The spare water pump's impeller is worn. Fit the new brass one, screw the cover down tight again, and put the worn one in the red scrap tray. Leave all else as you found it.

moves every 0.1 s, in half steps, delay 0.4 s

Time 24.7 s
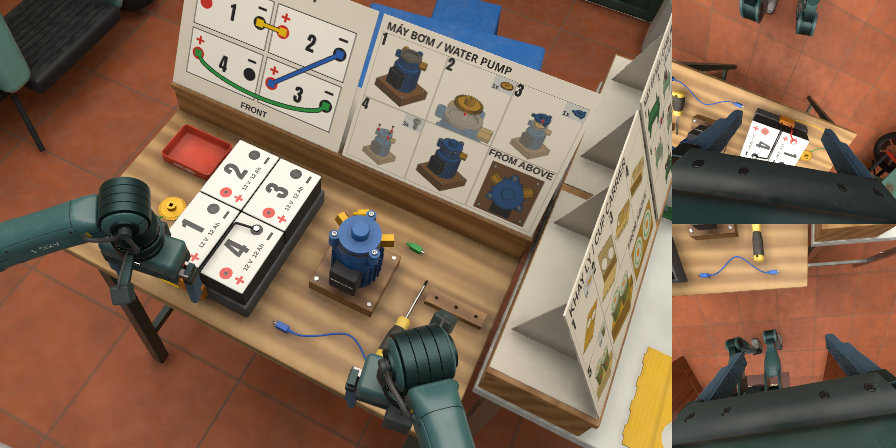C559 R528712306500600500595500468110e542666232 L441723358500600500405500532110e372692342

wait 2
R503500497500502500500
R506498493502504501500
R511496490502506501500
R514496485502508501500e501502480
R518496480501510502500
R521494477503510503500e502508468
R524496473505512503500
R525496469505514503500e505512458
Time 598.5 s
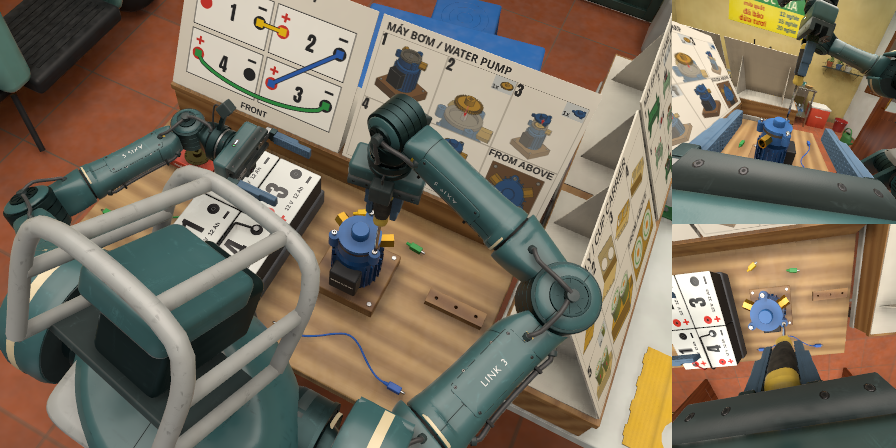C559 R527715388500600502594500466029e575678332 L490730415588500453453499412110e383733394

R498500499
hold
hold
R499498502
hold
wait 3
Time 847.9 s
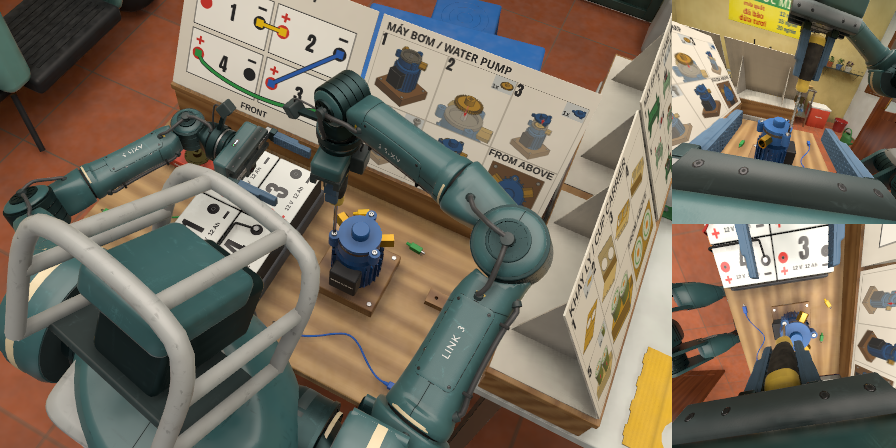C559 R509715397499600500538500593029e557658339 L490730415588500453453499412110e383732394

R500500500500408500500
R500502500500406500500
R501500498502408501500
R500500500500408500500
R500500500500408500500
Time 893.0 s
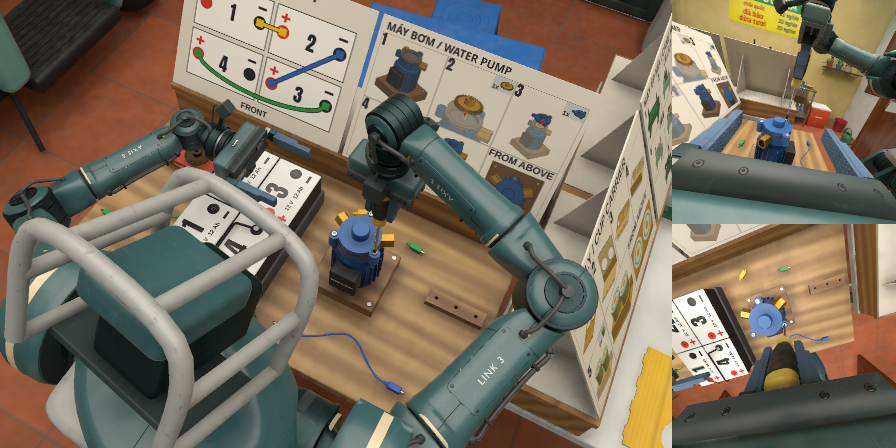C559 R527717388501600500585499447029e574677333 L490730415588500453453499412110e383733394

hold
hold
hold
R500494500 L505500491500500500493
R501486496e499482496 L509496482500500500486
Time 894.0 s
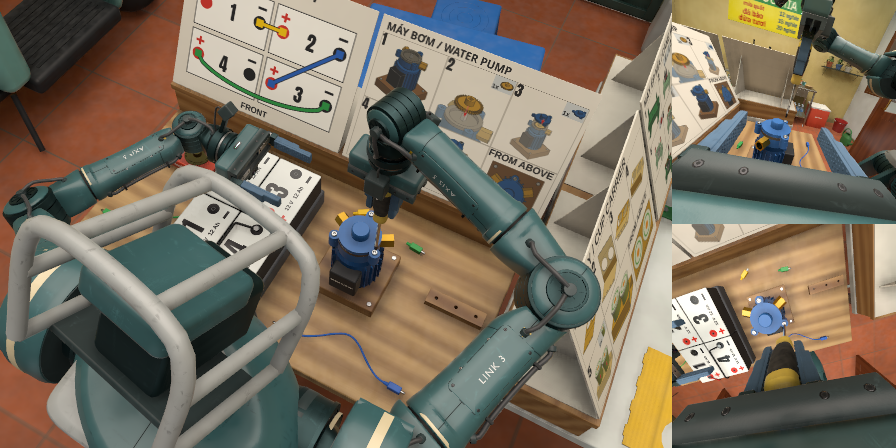C559 R527713388501600500585499447029e574675332 L491729412588500453453499412095e382733394

R512500454500494500500 L535492447500502500493
R513504458 L534494449
R514512462 L536496450501500498493
R514520464 L538498450
R511526468 L538500450502500501492
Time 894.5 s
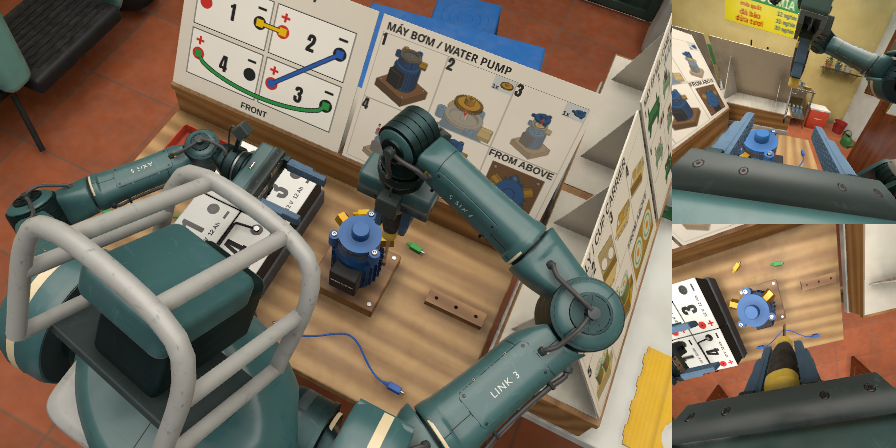C559 R530713378500600501587500451029e579675326 L500727399588500453453500412076e383734394

R510530472 L540498451
R511530476 L540500451500500500493
R507524481 L542500449
R506516487e506502487 L542500451500500500497
R502508494 L545500456
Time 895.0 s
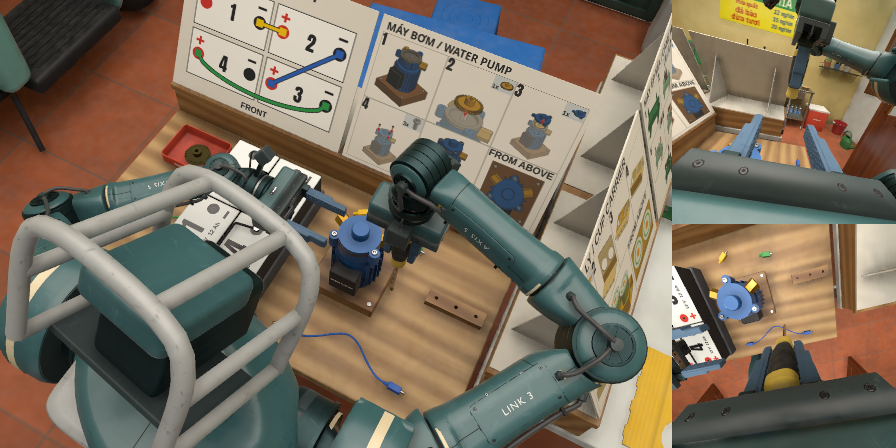C559 R534718368500600500588500452029e586679316 L511726384588500452452501412058e390737395

L548500459e545494518
L552500462
L550500468
L549500472
L545500477
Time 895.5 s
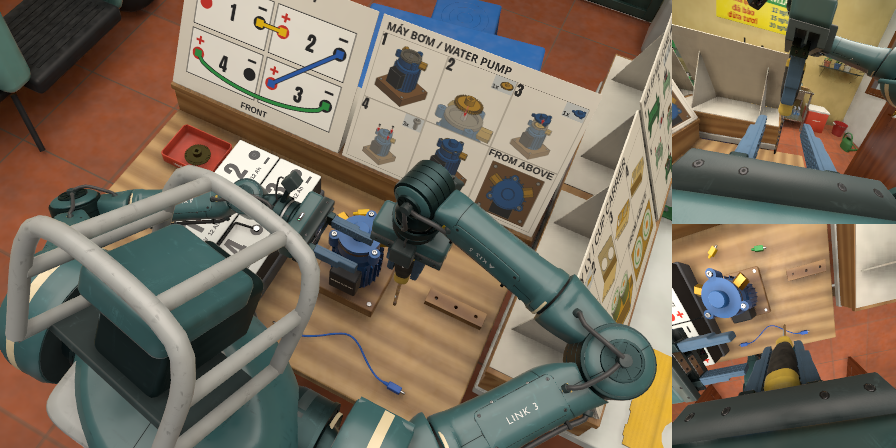C559 R535722365500600500588500452029e588680313 L523726372588500452452501412047e401738399

L535500485
L523500490
R500500500 L512500495
hold
hold
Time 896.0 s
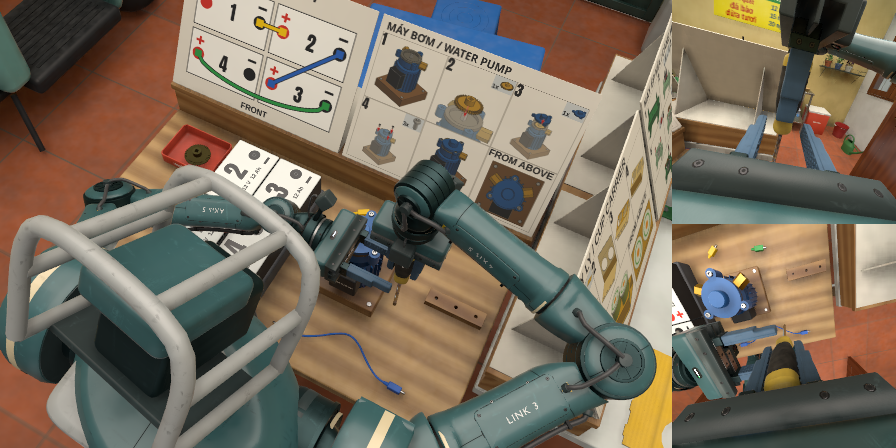C559 R535722365500600500588500452029e588680313 L535726365588500452452501412047e413737401

hold
L502498499500500500492
L504498499500500500488
hold
L501500498
L501500498500500500464
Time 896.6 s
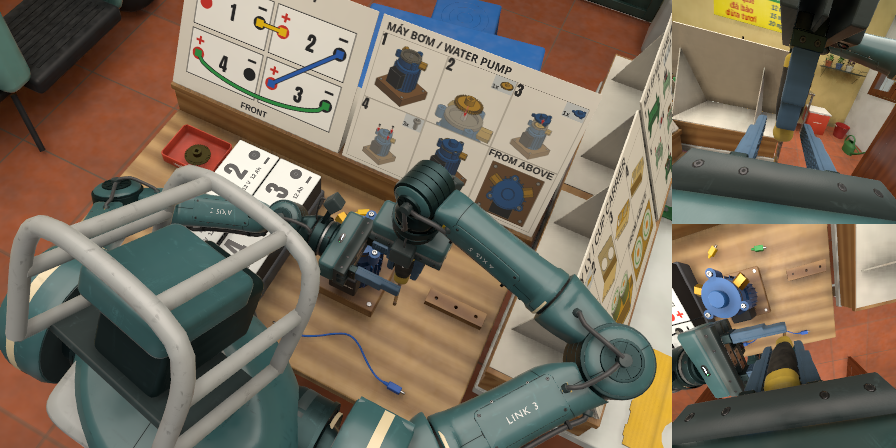C559 R535722365500600500588500452029e588680313 L537726364588500452452501412047e415736402

hold
L500500500
hold
hold
hold
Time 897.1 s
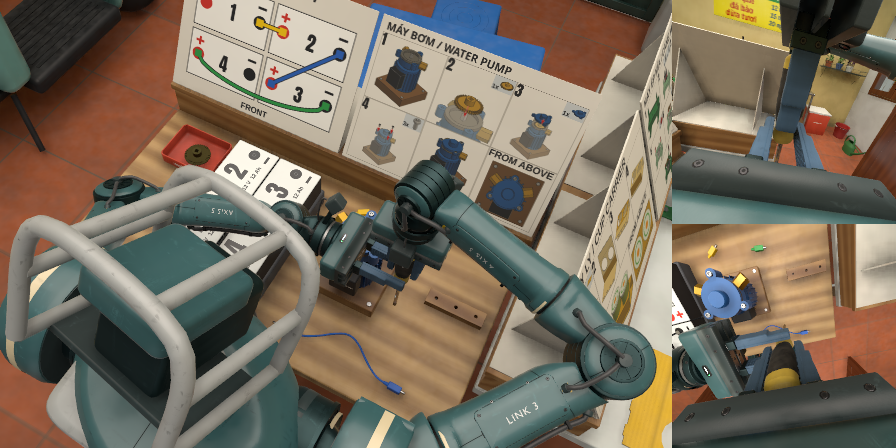C559 R535722365500600500588500452029e588680313 L537726364588500452452501412027e416736402

R501500502500500500523
hold
R500500500
hold
hold
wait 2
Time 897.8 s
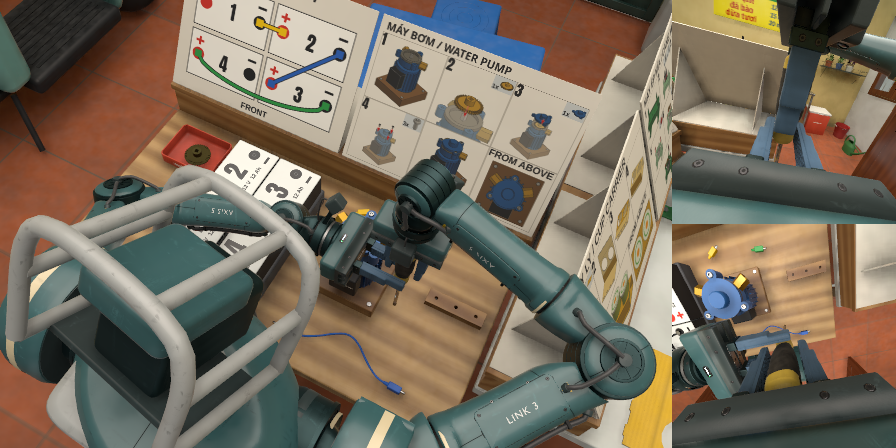C559 R535722366500600500588500452047e588680313 L537726364588500452452501412026e416736402

hold
R500490500
R498478499
R499462498
R499452496
R498446493e493466496
R495442488e491452487
R496440476
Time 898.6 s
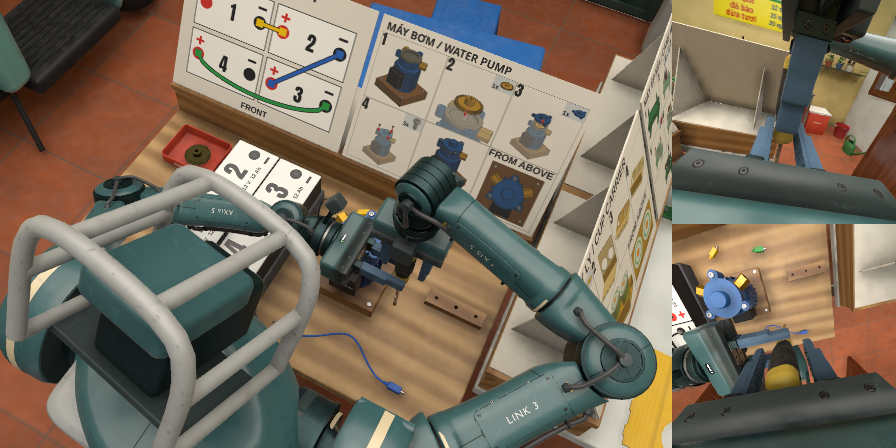C559 R535720365500600500588500452052e588679313 L537726364588500452452501412026e416736402

R500444463e496456468
R502456453e502458455
R502470447500500500505
R506486448
R510496449498500499515
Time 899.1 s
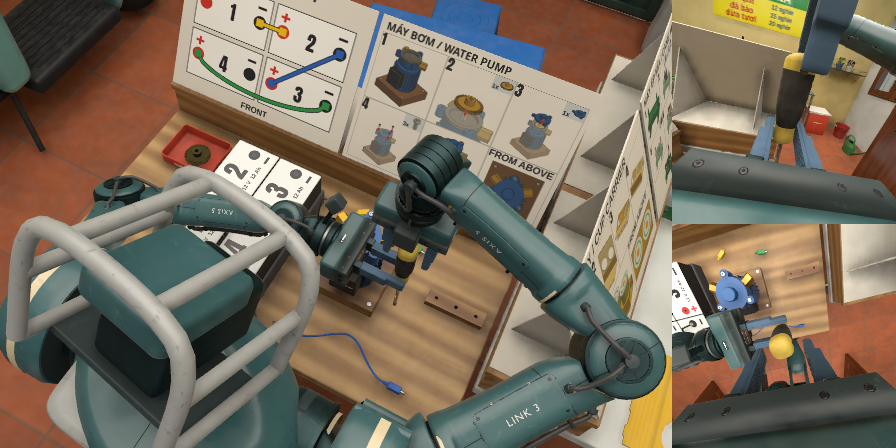C559 R534706362500600500588500452052e586670311 L537726364588500452452501412026e416736402

R514500448
R516500446500500500513
R522500442
R526500441498500501512e511516435
R529502439
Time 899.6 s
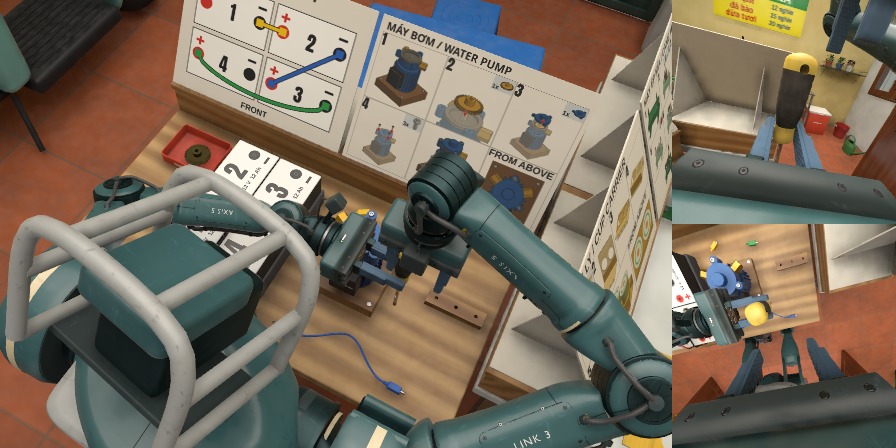C559 R536699349500600500588500452065e588666300 L537726364588500452452501412026e416736402

R531502440500500500512
R532504440
R531504446498500499512
R525504459498500499500
R518504472
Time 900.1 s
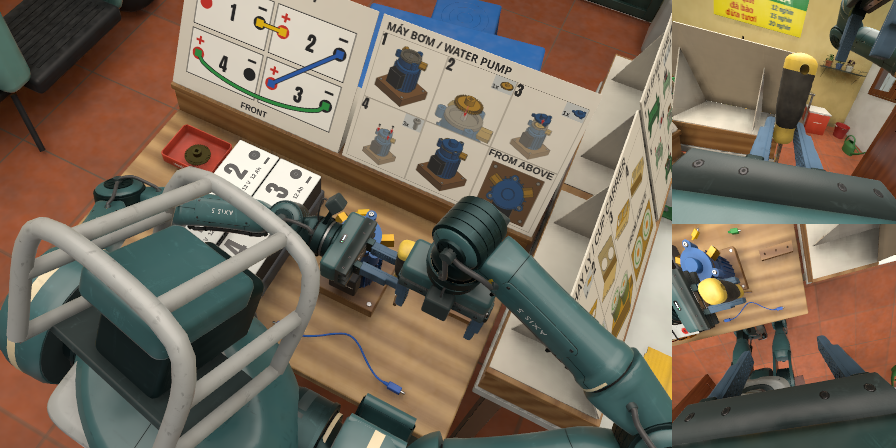C559 R542699334500600500588500452089e592670284 L537726364588500452452500412026e416736402

R510502484
hold
hold
hold
L500500500504502501500
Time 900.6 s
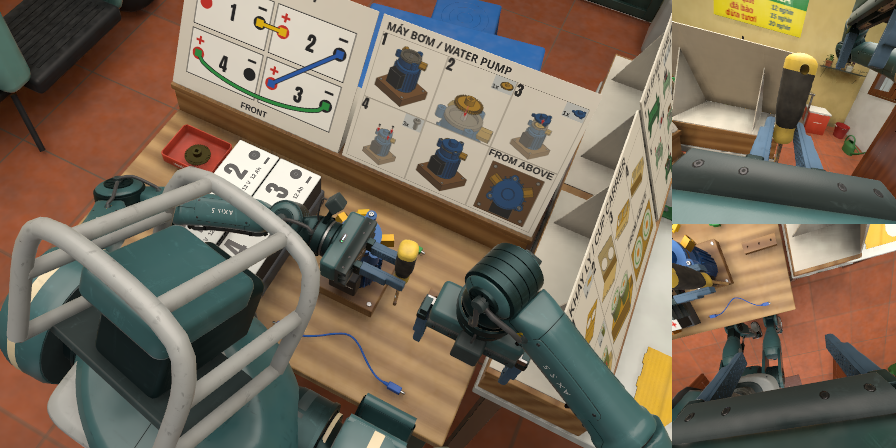C559 R549700321500600500588500452109e593678270 L537726364588500452452501412026e416736402

L501502498508506502500
L501504498514512504500
L501504496519516505500
L501504496523518506500
L502506494525518507500
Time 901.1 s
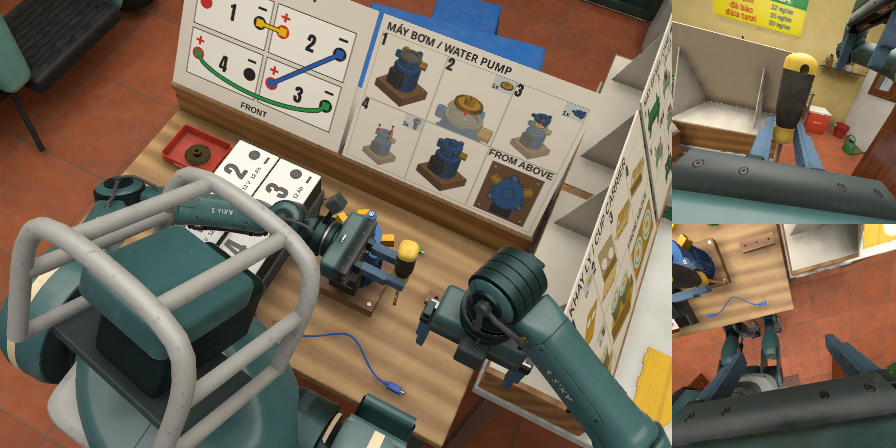C559 R549700321500600500588500452109e593678269 L537726364588501452452501412026e416735403

L501510496525520507500
L501510496525520507500
L503510497525520507500
L502510499527520507500
L501510498527520507500
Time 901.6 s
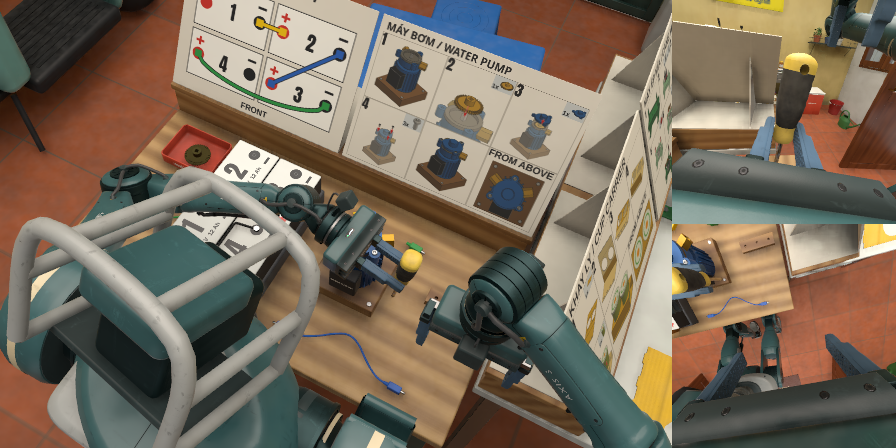C559 R549700321500600500588500452109e593678269 L538727363580514441440514421026e420730405

L500512500525520507500
L502514499525520509500
L502514501527520509500
L502514501527520507500
L502516501525520507500
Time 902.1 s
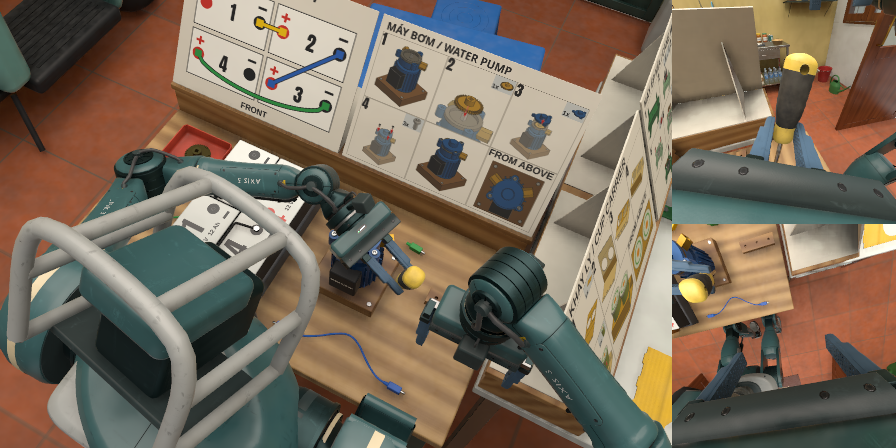C559 R549700321500600500588500452109e593678269 L538730362566534433425526439026e428723408

L501516502525520507500
L501516502527520507500
L501516502527520507500
L501518502525520507500
L501518504525520507500
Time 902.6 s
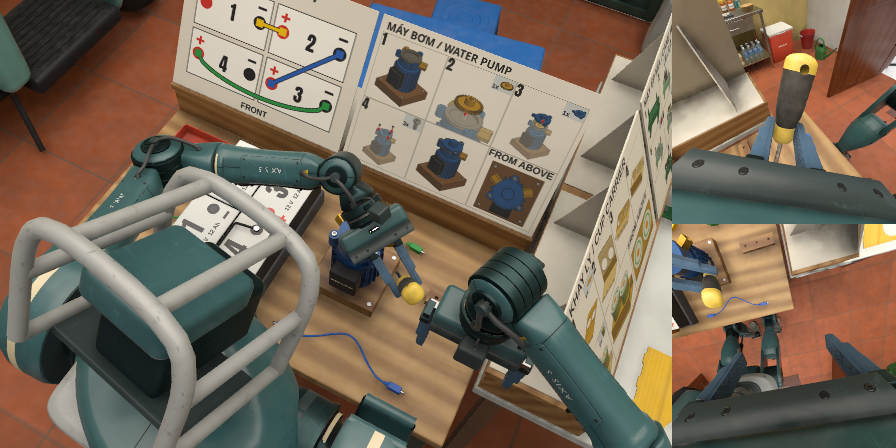C559 R549700321500600500588500452109e593678269 L539734362550554433414532461026e437715409

L501520504525520507500
L503520505527520507500
L503520505527520507500
L503520505527520507500
L503522505525520507500
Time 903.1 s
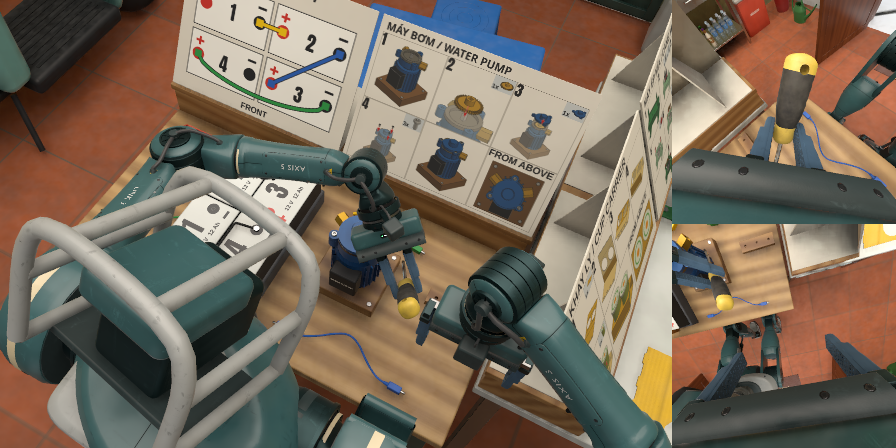C559 R549700321500600500588500452109e593678269 L539738363534572440407533486026e446707407

L504522507525520507500
L502522507527520509500
L504522507527520507500
L504524507525520507500
L504528509523520506500
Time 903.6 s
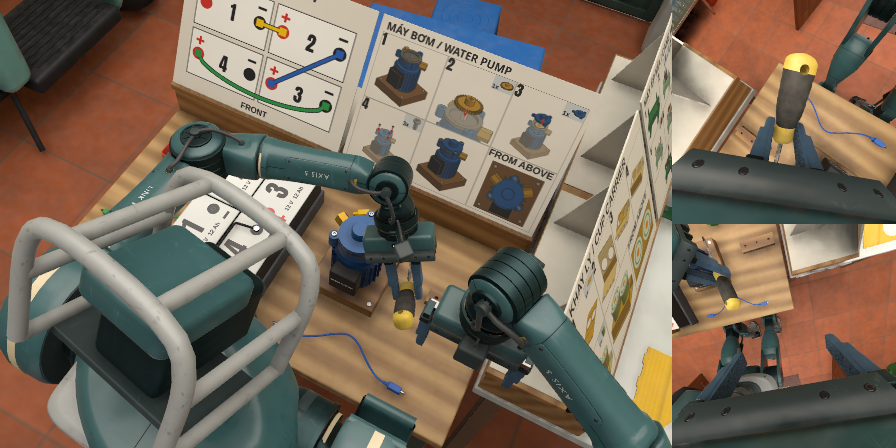C559 R549700321500600500588500452109e593678269 L540745364517588456404526514026e458700402

L506534508523518506500
L508550508519516505500
L510564511517514505500
L509578515517512505500
L509584515518512503500
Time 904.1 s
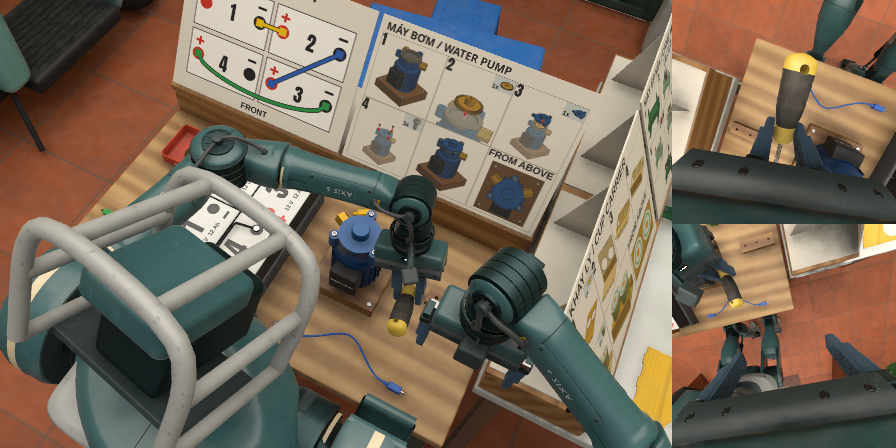C559 R549700321500600500588500452109e593678269 L541751366506596474407515534026e464697398

L504584509514510502500
L501576504510508503500
L499568502
L500560500
L499546502
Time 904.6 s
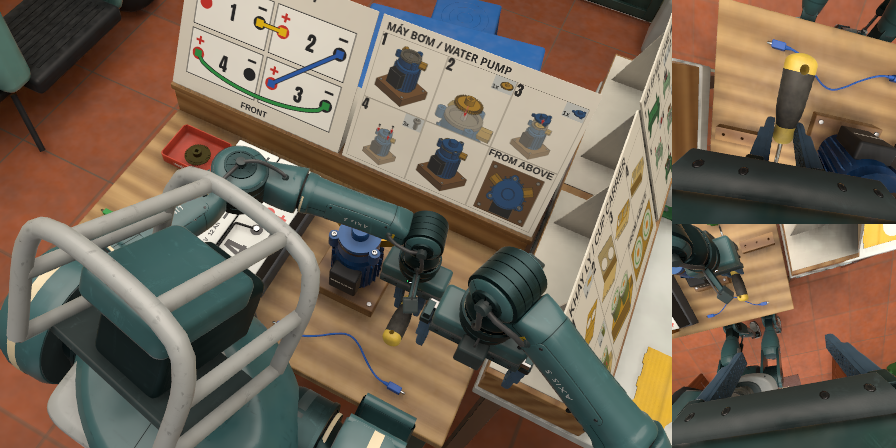C559 R549700321500600500588500452109e593678269 L543769369499599490412503548026e471702391

L498530501
L498514499
L500504500
L500500500
hold
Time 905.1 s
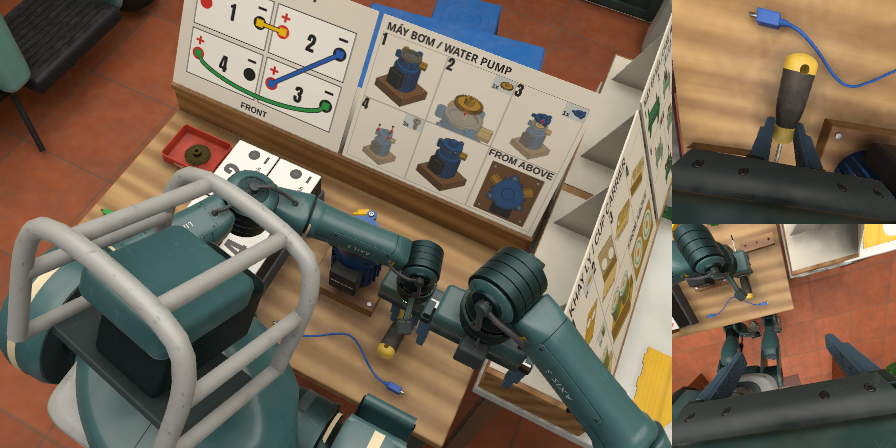C559 R549700321500600500588500452109e593678269 L543787370497600494414500551026e474711387

L500500500
L500502500
L500504500
L500506500
L500506500
L500506500
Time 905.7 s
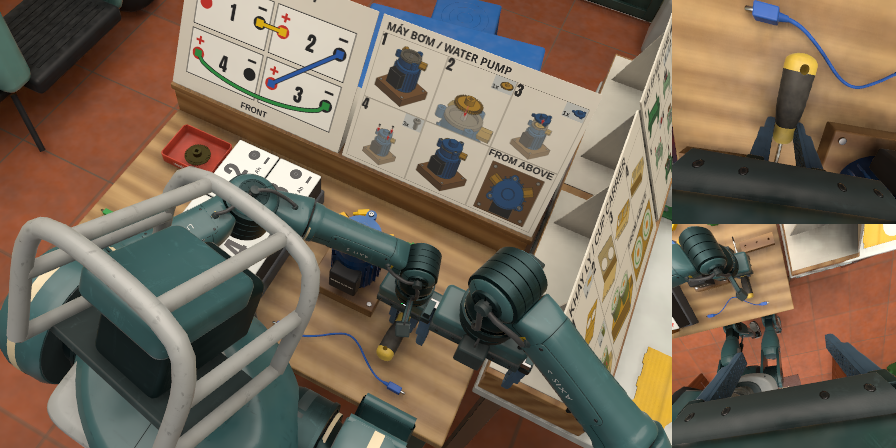C559 R549700321500600500588500452109e593678269 L543788370497600494414500551026e474712387

L500504500
L500504500
L500504500
L500506500
L500506500
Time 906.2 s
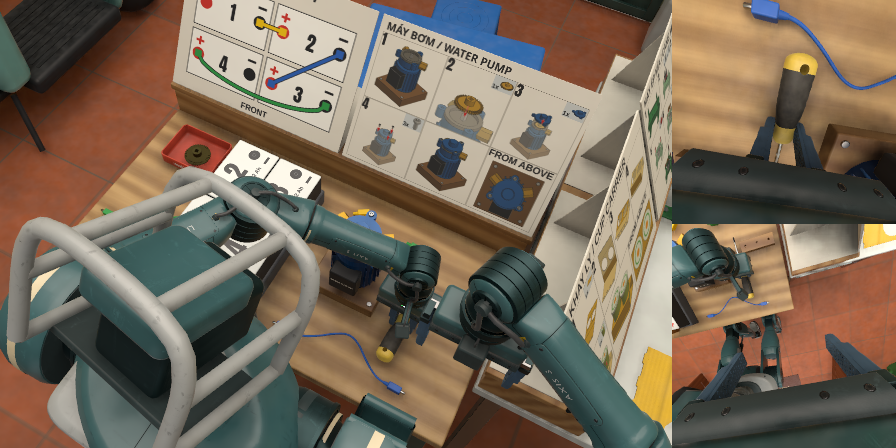C559 R549700321500600500588500452109e593678269 L543790370497600494414500551026e474713386

L500506500
L500500500
hold
hold
hold
hold
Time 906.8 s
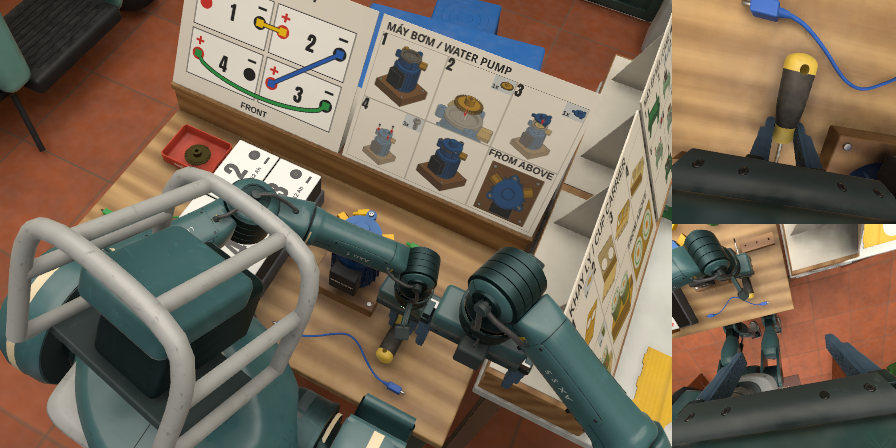C559 R549700321500600500588500452109e593678269 L543791370497600495414500551026e474713386

hold
L499498502500500500520
hold
hold
hold
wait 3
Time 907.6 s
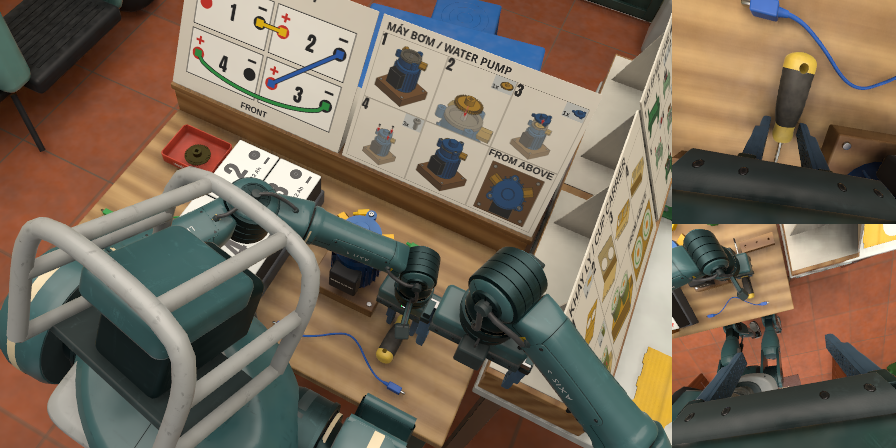C559 R549700321500600500588500452109e593678269 L543790370497600494414500551046e474713386

L500488500
L500474500
L500456500
L501442498
L501428498
L498420499
L498416499500500500500
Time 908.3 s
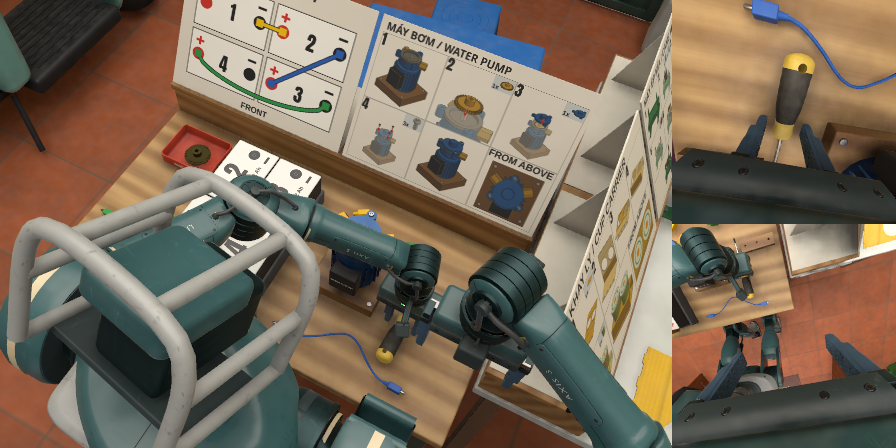C559 R549700321500600500588500452109e593678269 L543788370497600495414500551046e474712387

L497414495
L495414495
L493414496
L491416495
L489422495
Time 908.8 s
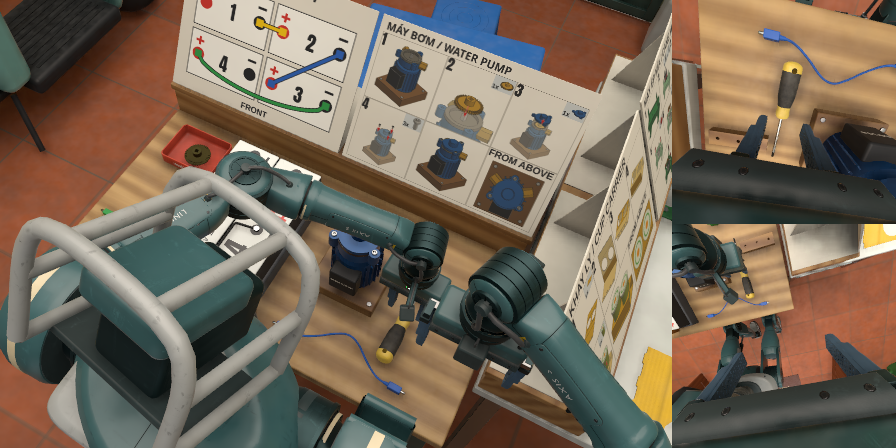C559 R549700321500600500588500452109e593678269 L543769370498600495414501551046e472701391

L488432499
L489440503
L486444507502500501500
L479446509502498499508
L470450513
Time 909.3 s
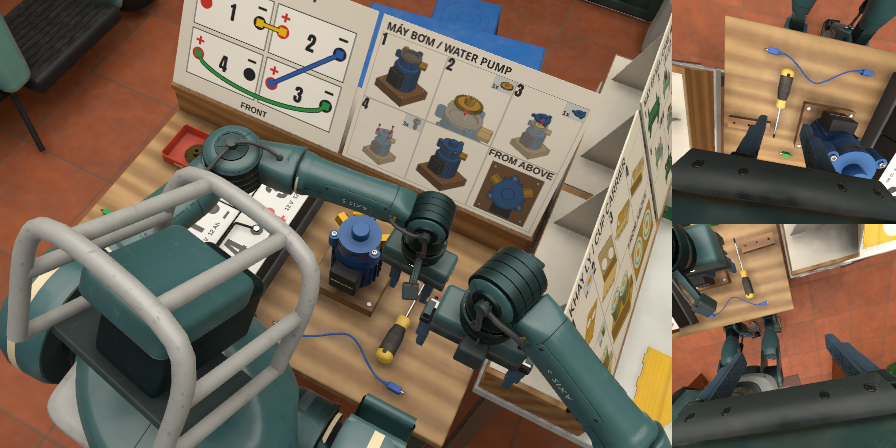C559 R549700321500600500588500452109e593678269 L541746368498600495414501551046e470689393

L462450517500498500514
L456450519502498501500
L451452522502498501508
L443454528
L435456532502500501508
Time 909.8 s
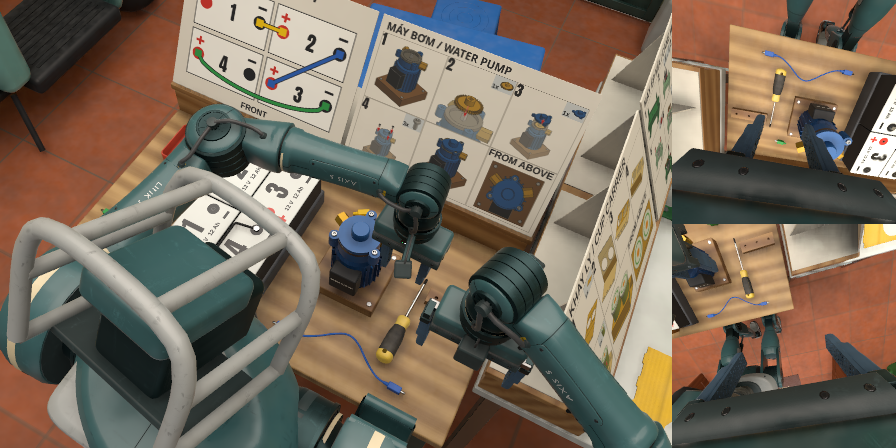C559 R549700321500600500588500452109e593678269 L535731370499600496413501550054e465681396

L431458533
L427462534502498501508
L421464539
L414468541500498500508
L410472544501500498500e404488518
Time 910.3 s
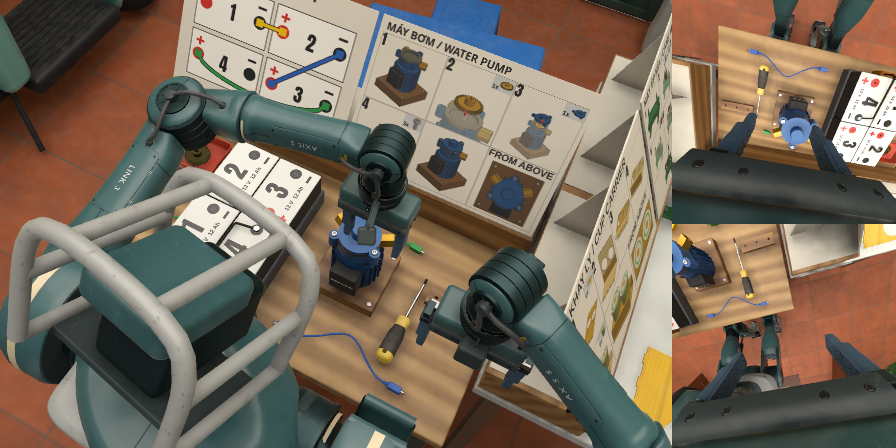C559 R549700321500600500588500452109e593678269 L521718377499600497413500549078e451674403

L409476548502500499508e397474508
L413482545502498501500
L421486541501498502508e417496501
L440492532
L457494522
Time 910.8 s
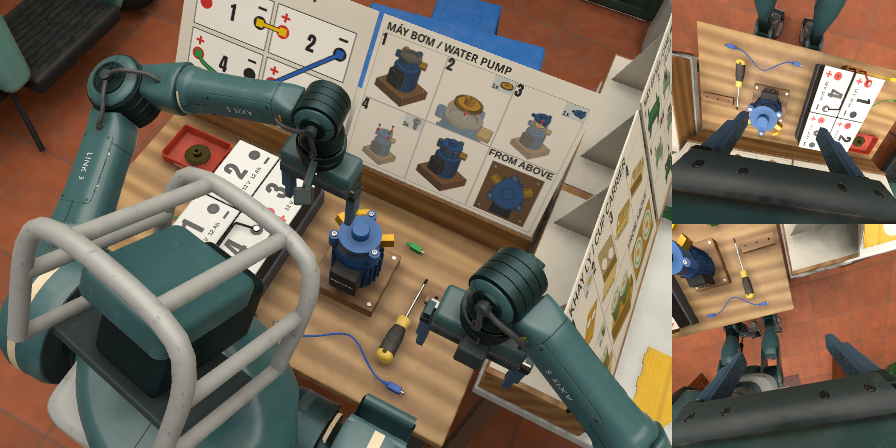C559 R549700321500600500588500452109e593678269 L500709387500600499412501548094e429672409

L478498511500500500500
hold
hold
hold
hold
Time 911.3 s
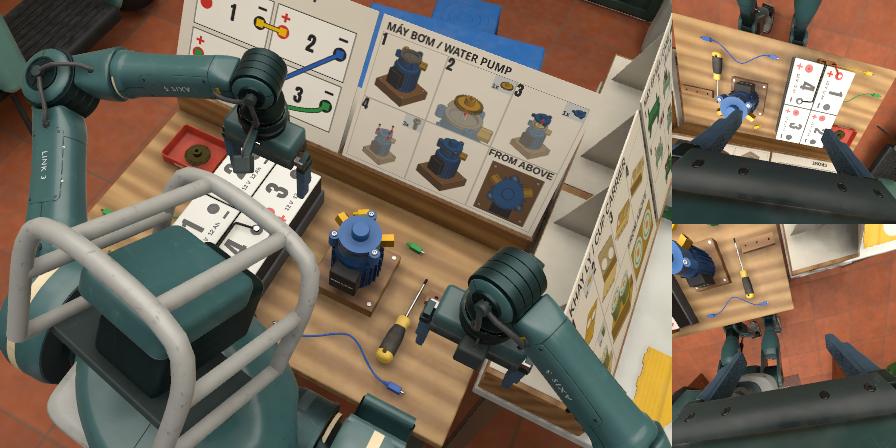C559 R549700321500600500588500452109e593678269 L481706397500600500412500548110e409670410

hold
hold
hold
hold
hold
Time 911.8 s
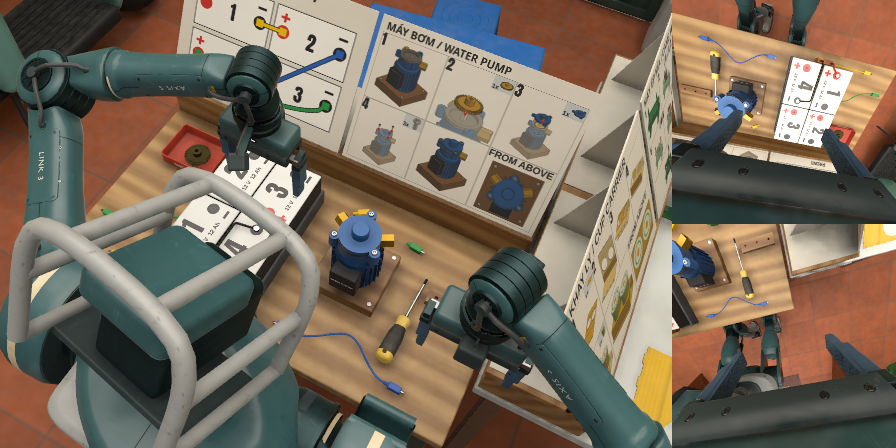C559 R549700321500600500588500452109e593678269 L480706397500600500412501547110e408670410

hold
hold
hold
hold
hold
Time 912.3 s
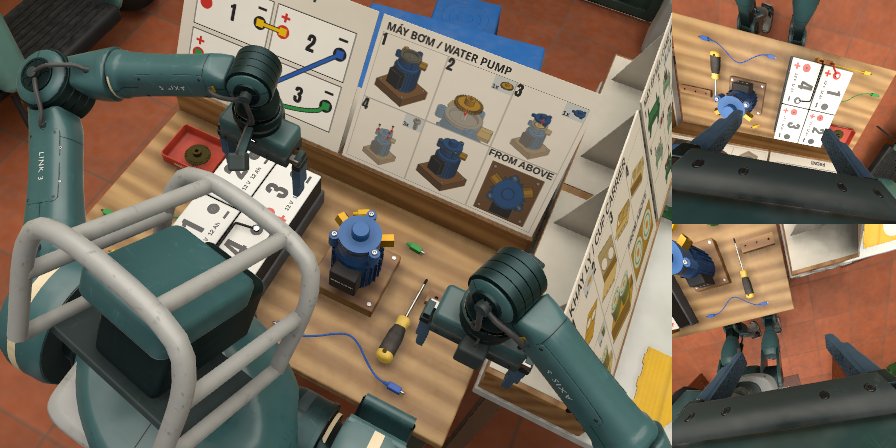C559 R549700321500600500588500452109e593678269 L480706397500600500412500547110e408670409

done
